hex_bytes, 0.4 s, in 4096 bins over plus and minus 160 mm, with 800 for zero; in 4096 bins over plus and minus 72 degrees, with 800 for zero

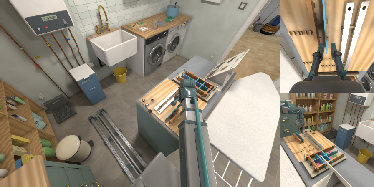R 276 666 404, 0 100 0, -68 0 73, 20. Base. Camera 1613, 0 79 62, 100 0 0

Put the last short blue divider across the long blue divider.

99C7CE8DE800800800CAA800800800
